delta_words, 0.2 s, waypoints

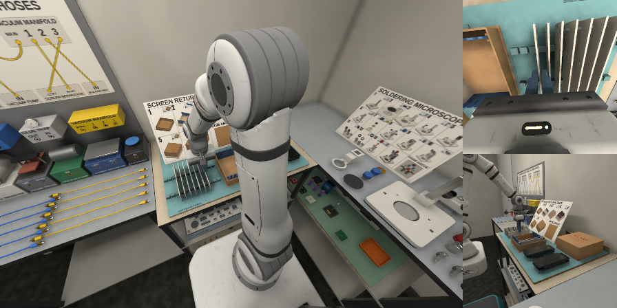R -123 547 426, 0 100 0, -92 0 -39, 8. Base. Head -23 46. Camera 612, 0 72 69, 100 0 0

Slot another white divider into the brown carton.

R right 0 tipaway 0 close 8
